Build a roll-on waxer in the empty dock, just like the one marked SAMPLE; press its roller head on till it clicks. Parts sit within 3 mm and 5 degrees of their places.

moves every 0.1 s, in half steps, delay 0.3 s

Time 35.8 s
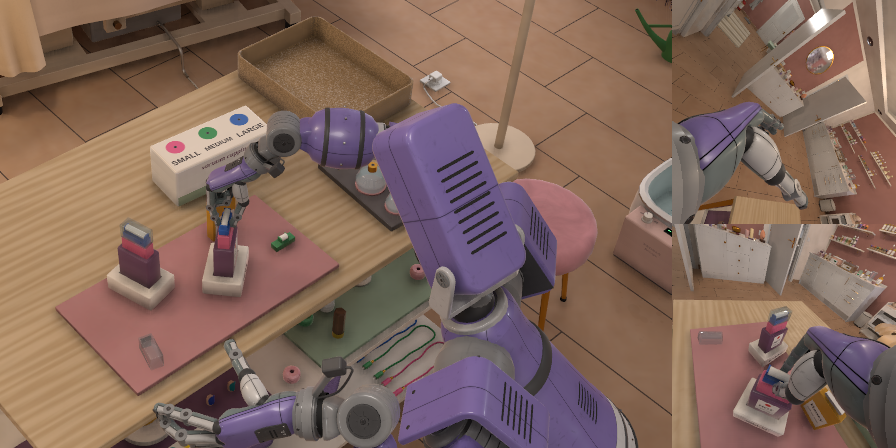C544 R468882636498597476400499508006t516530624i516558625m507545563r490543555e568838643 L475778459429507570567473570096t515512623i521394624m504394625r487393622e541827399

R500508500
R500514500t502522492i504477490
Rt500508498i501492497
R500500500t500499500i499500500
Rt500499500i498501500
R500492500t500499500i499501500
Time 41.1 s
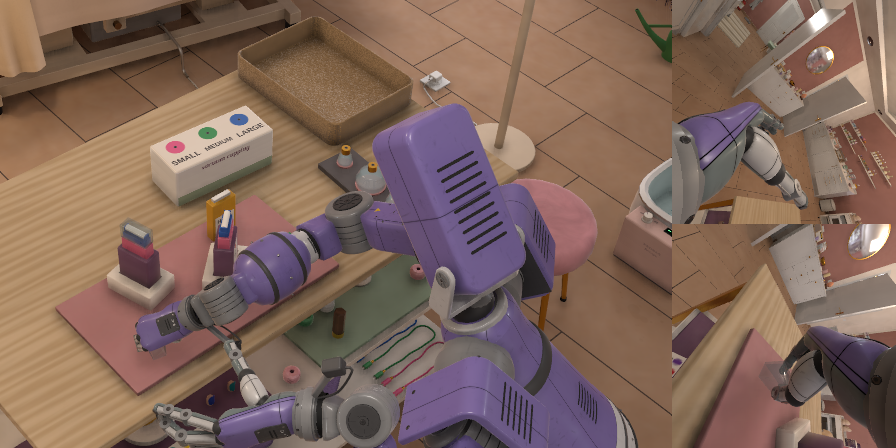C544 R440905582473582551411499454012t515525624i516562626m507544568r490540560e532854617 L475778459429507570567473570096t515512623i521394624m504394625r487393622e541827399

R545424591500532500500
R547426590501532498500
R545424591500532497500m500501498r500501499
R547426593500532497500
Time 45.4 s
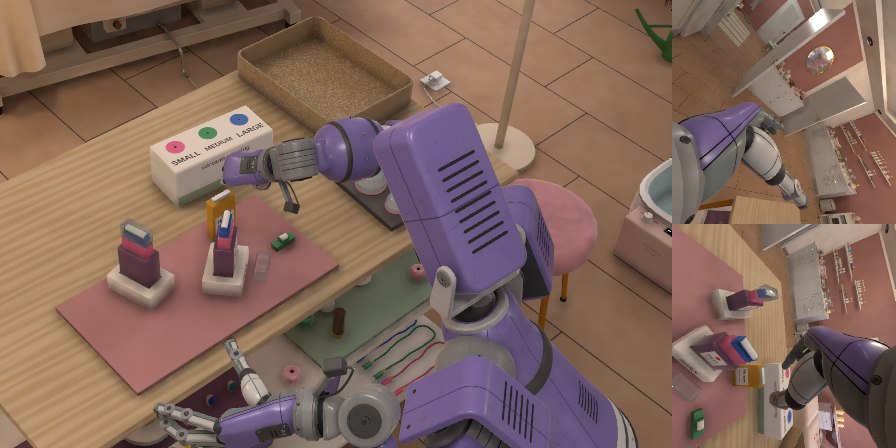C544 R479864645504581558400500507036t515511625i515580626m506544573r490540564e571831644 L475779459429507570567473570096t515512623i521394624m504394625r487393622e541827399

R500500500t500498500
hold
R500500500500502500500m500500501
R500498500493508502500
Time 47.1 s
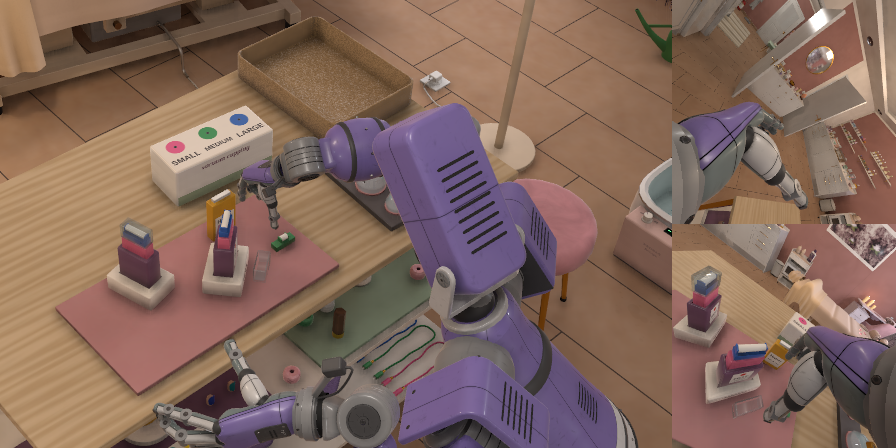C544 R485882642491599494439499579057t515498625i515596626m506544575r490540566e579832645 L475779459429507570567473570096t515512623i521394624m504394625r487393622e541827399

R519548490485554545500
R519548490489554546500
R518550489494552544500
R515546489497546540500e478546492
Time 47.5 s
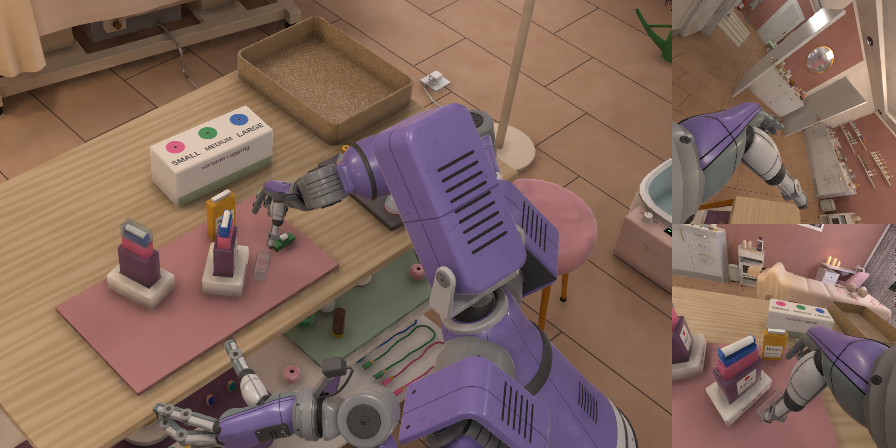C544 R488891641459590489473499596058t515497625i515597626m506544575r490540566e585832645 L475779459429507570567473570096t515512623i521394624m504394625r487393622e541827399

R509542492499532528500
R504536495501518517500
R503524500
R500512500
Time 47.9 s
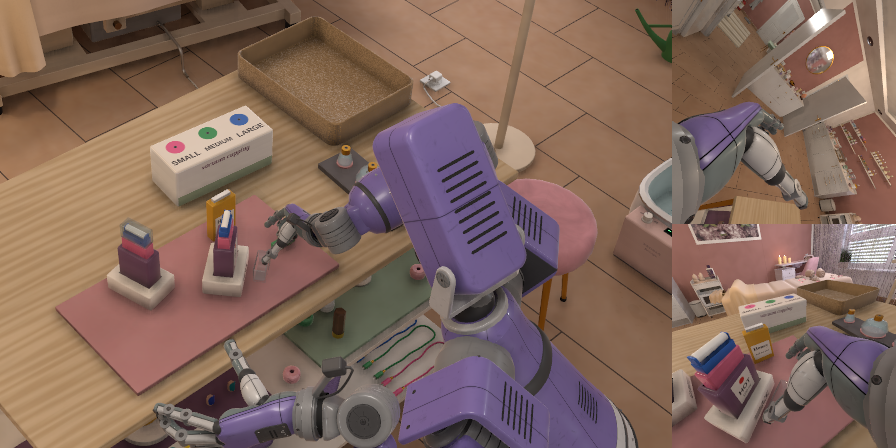C544 R491901639431573506509500600059t514496625i515598626m506544575r490540566e582840644 L475779459429507570567473570096t515512623i521394624m504394625r487393622e541827399

R500504500500502500500
hold
hold
hold
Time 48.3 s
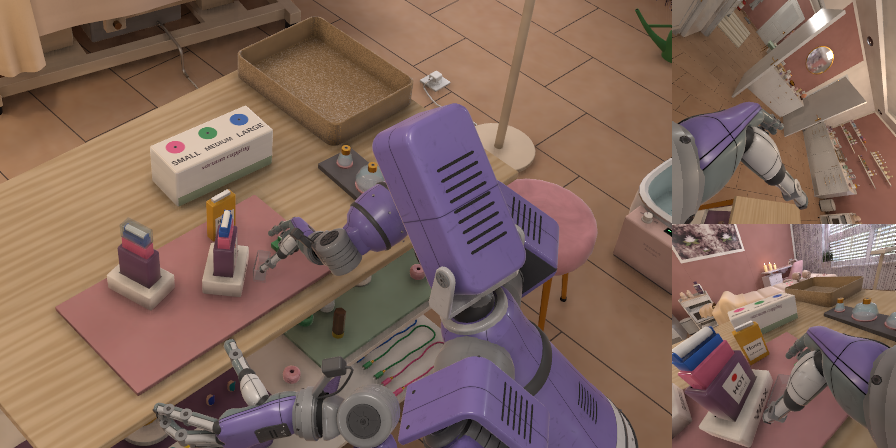C544 R491905639430571508512500599059t514496625i515598626m506544575r490540566e581843643 L475778459429507570567473570096t515512623i521394624m504394625r487393622e541827399

R493514502
R485530503t500501500i500498500
R486542501
R492544501t501508501i501492501m500500498r500501498
R497540500t500503500i500497500m501500500r500501500
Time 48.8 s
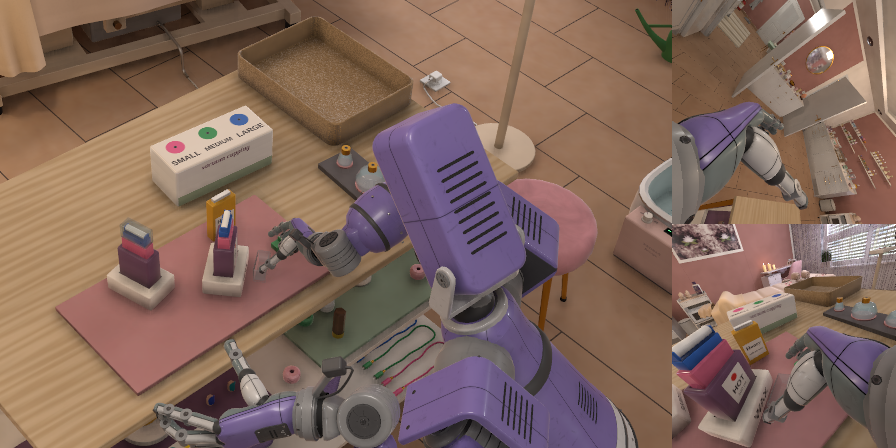C544 R489908639430571509513500599059t515497625i515597626m506544575r490540566e579846642 L475779459429507570567473570096t515512623i521394624m504394625r487393622e541827399

R500530500t500502499i500497499r500500501
R501518498t500500499i500499499m500500501
R500506500t500503500i500497500
Rt500505500i500494500
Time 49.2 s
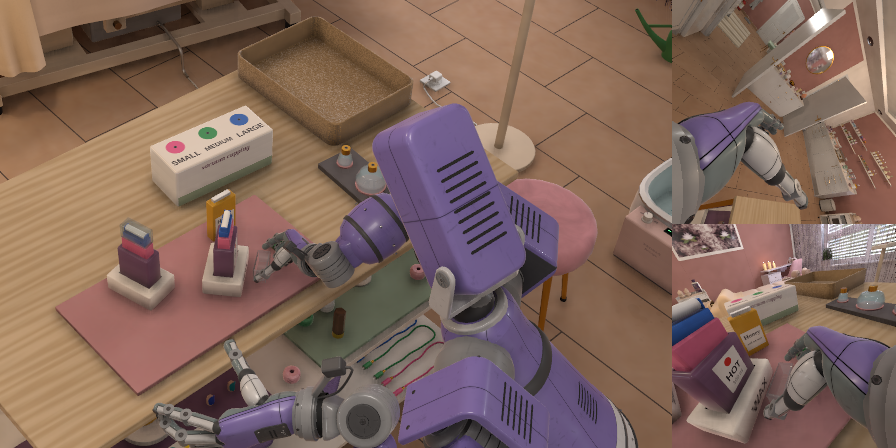C544 R488915639430571509513500599051t515502625i515592626m506544574r490541565e577850640 L475779459429507570567473570096t515512623i521394624m504394625r487393622e541827399

Rt500505500
Rt500504500i500496500
Rt500504500i500495500
Rt500504500i500495500
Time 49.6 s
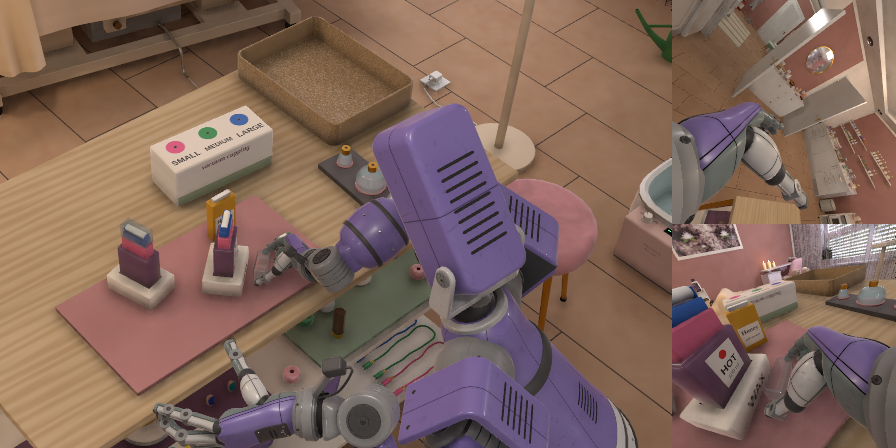C544 R488917639430571509513500599045t515505625i515587625m506544574r490540566e577851640 L475779459429507570567473570096t515512623i521394624m504394625r487393622e541827399

Rt500504500i500495500
Rt500502500
Rt501511499i501488499m500500498r500500498
R503496500t501520498i502480497m500500497r500500497
R514482499t501523497i502477496m500500497r500500497
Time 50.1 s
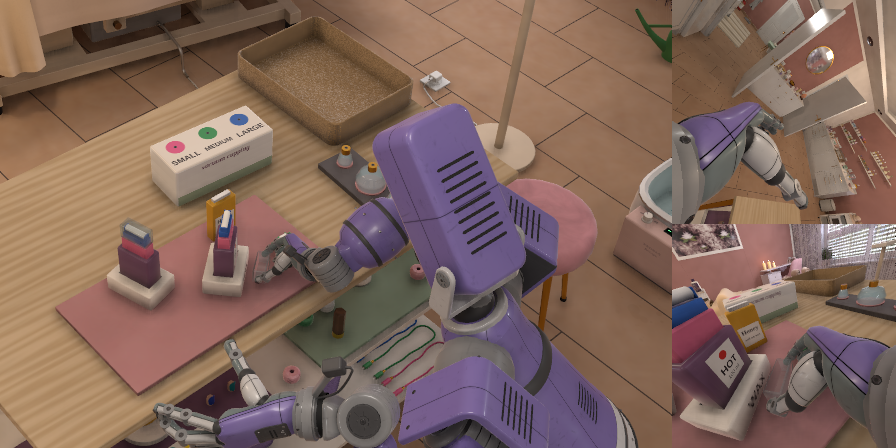C544 R488916639430571509513500599039t515509624i515581625m506544574r490540566e577851640 L475779459429507570567473570096t515512623i521394624m504394625r487393622e541827399

R525468495500498497500t501525496i502476495m500500497r500500497
R525462477499486486500m500500497r500500497
R515464458499476470500m500500497r500500497
R498474438500466457500i503476496m500500497r500500497
R484484426502458449500
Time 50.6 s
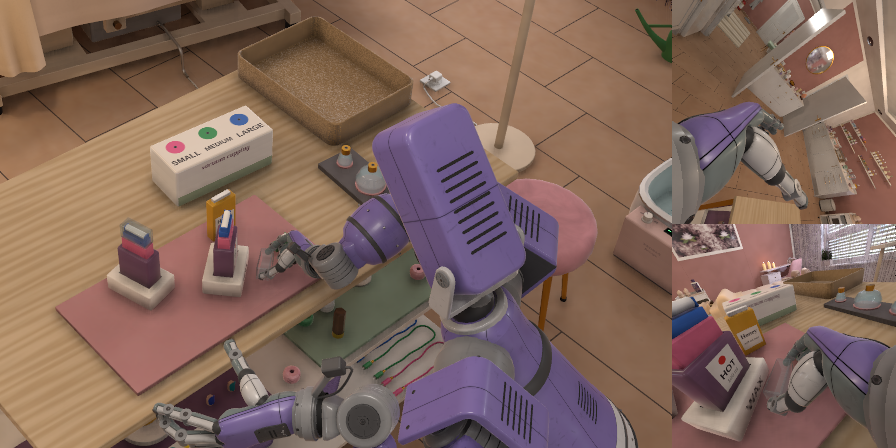C544 R492911637432573506509500600036t515511624i515580625m506544570r490540562e581846642 L475779459429507570567473570096t515512623i521394624m504394625r487393622e541827399

R477492420507454446500m500500497r500501497
R474494420510452445500e431522483
R467496425514454446500t502524497i502475495m500500497e414524474
R458496430521452447500m500501498r500501499
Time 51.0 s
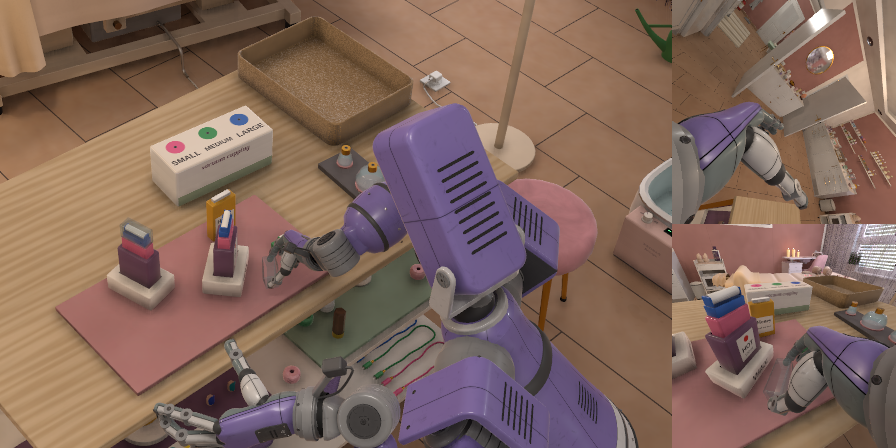C544 R491908623461592493481499598036t515511624i516580625m506544566r490541558e575846642 L475779459429507570567473570096t515512623i521394624m504394625r487393622e541827399

R445502438524454450500
R433504446529454451500
R423506455533454455500m500500499r500501499
R418506461535454459500
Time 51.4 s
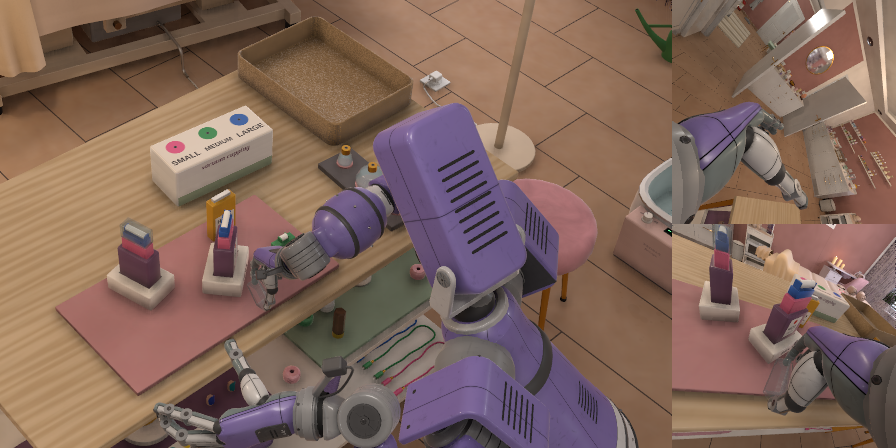C544 R484908608499600500450500587037t515510624i515580625m506545563r490542557e556851635 L475779459429507570567473570096t515512623i521394624m504394625r487393622e541827399

R416508460540454463500e397492417
R416510460543454465500
R416512460544454470500
R425516465543456474500
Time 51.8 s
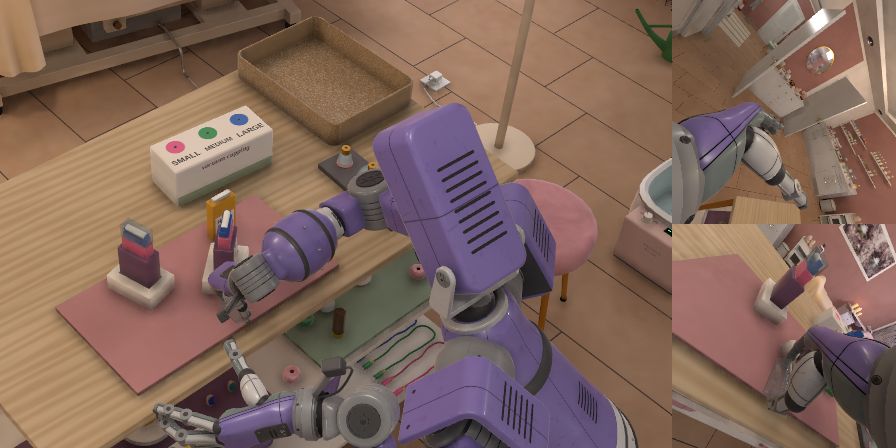C544 R471909602523594524428500569037t515510624i515580625m506545563r490543556e533852619 L475779459429507570566473570096t515512623i521394624m504394625r487393622e541827399

R444528473536466483500
R466542484522478493500
R487540494510490498500
R496530499
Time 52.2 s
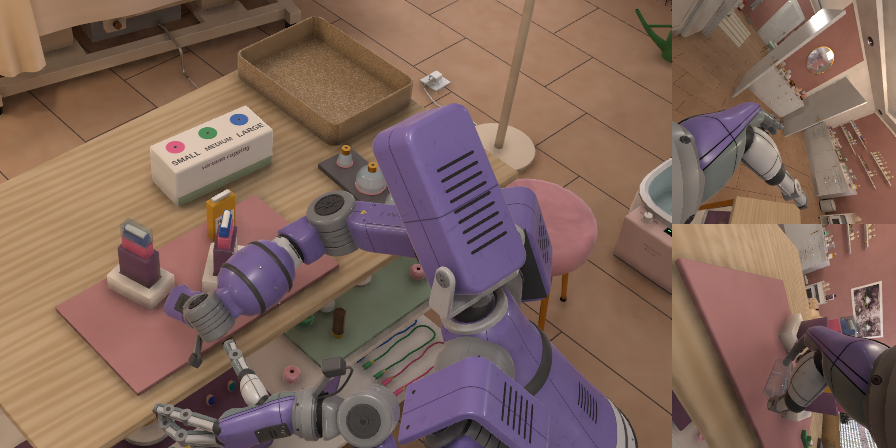C544 R455911595529575559410501544037t515510624i515580625m506545563r490543556e519852600 L475779459429507570566473570096t515512623i521394624m504394625r487393622e541827399

R500518500
R502510501499498502500
R500504500
hold
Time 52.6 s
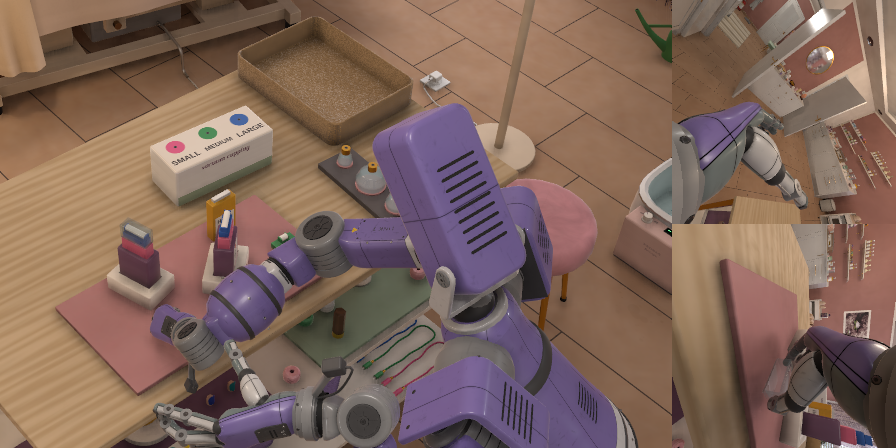C544 R452917594527570566408500538037t515510624i515580625m506545563r490543556e518855595 L475779459429507570567473570096t515512623i521394624m504394625r487393622e541827399

hold
hold
Rt501513499i501488499
Rt501500500i501500500
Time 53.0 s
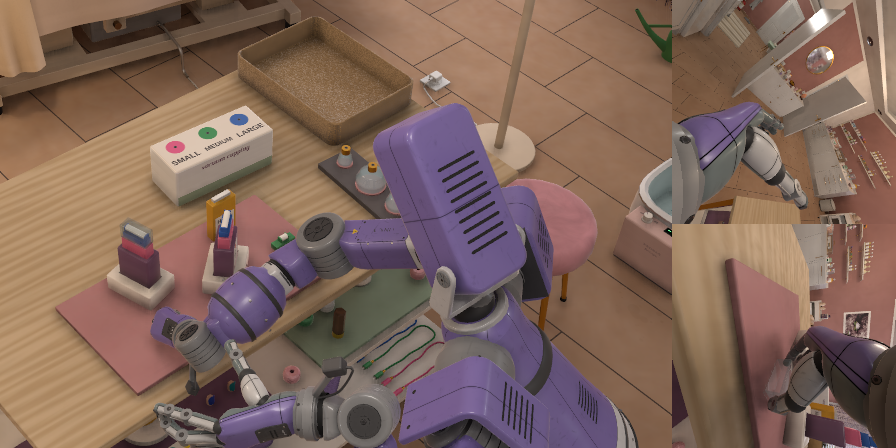C544 R452918594526571566407500537040t514508624i515582625m506545563r490543556e518855595 L475779459429507570567473570096t515512623i521394624m504394625r487393622e541827399

Rt500499500i500501500
Rt500499500i500501500
Rt500499500i500502500
Rt500498500i500502500
Rt501492500i501509500m500499504r500499504
Rt500488500i500513500m500498507r500499505
Rt500491500i500511500m500498507r500499505
Rt500496500m500500506r500499505
Rm500501505r500499505
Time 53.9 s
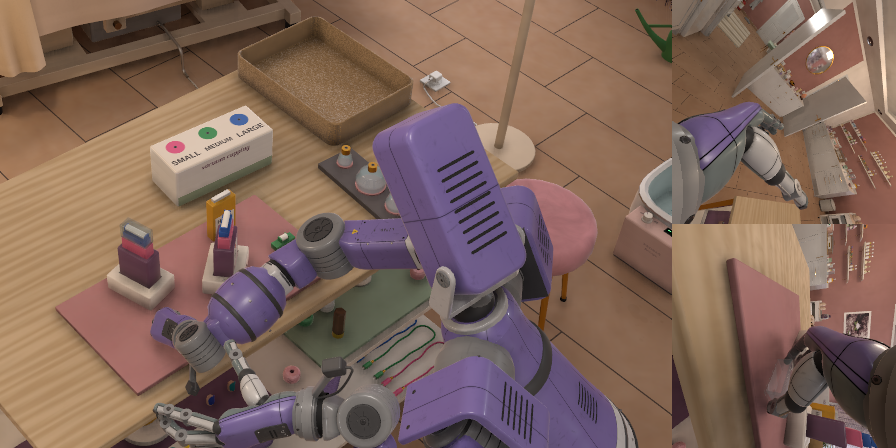C544 R452918594526571566407500537048t515503624i515588625m506544565r490542558e518855595 L475779459429507570567473570096t515512623i521394624m504394625r487393622e541827399

Rr500499504
R502498501492500503500
R502492504479500509500
R503486508461500514500e527482570
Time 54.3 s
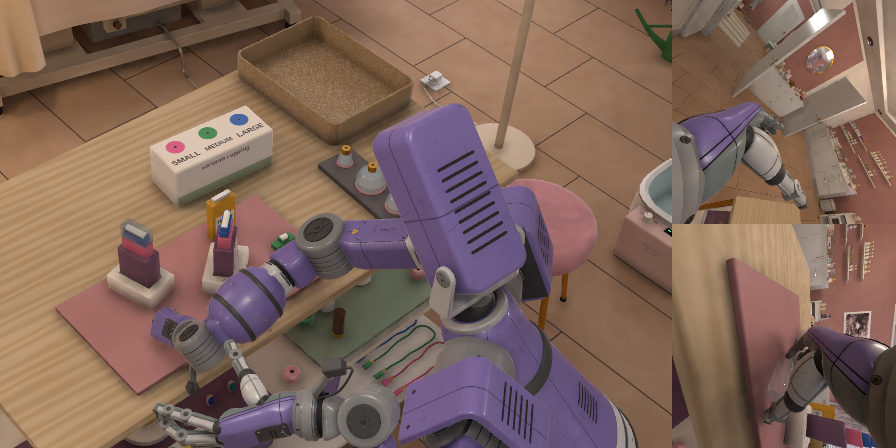C544 R452918594526571565407500537059t514496624i515597625m506543573r490541564e519855595 L475779459429507570567473570096t515512623i521394624m504394625r487393622e541827399

R505480512444500523500e547480596
R505476515433500527500e568486603
R506478518427500530500e583492600
R507484516424500530500e589496589
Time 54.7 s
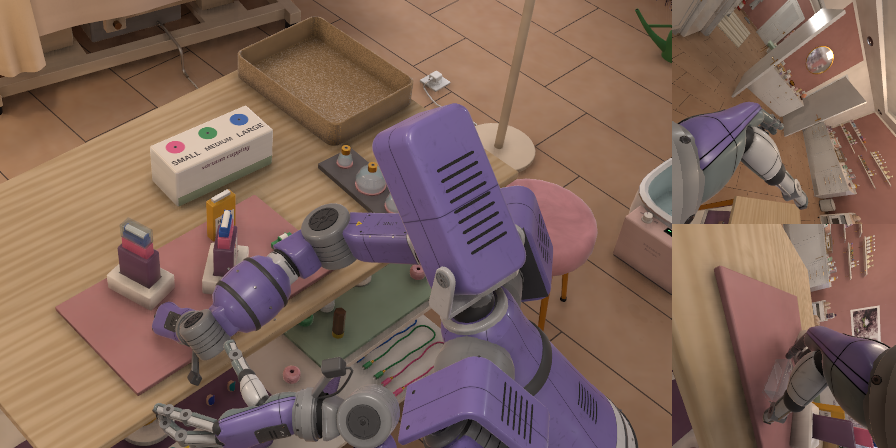C544 R452917594520584551407500537059t515496624i515597625m506544574r490540566e524853608 L475779459429507570567473570096t515512623i521394624m504394625r487393622e541827399

R508496518424500530500e591502575
R507502516426500529500e587506558
R507506516428500528500e577508545
R505506512440500525500e559506529
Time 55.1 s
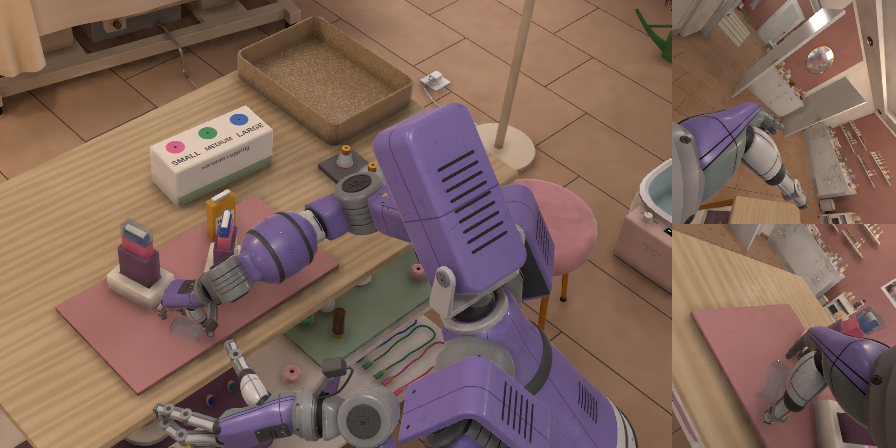C544 R453913596501600503407500537059t515496624i515597625m506544574r490540566e541852626 L475779459429507570567473570096t515512623i521394624m504394625r487393622e540828399

R504506511455502519500
R500502506474502512500
R502504504488500505500
hold
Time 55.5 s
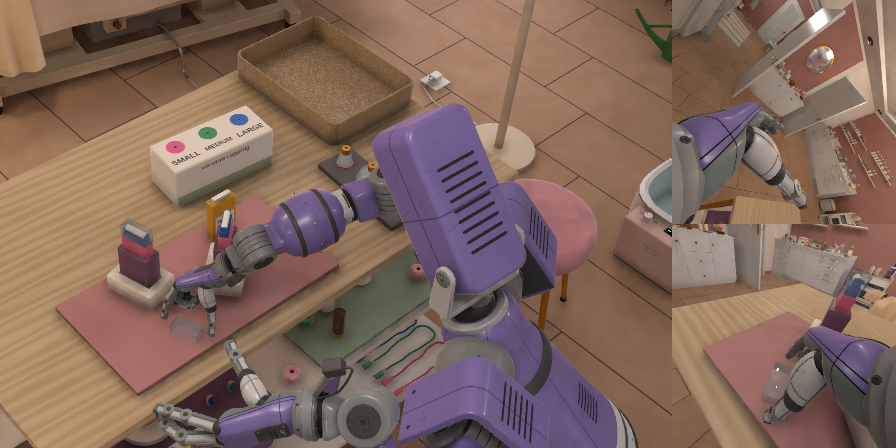C544 R453914597482588456407500537059t515496624i515597625m506544574r490540566e553853633 L475778459429507570567473570096t515512623i521394624m504394625r487393622e541827399

R502502501497500500500
R500502500
hold
hold
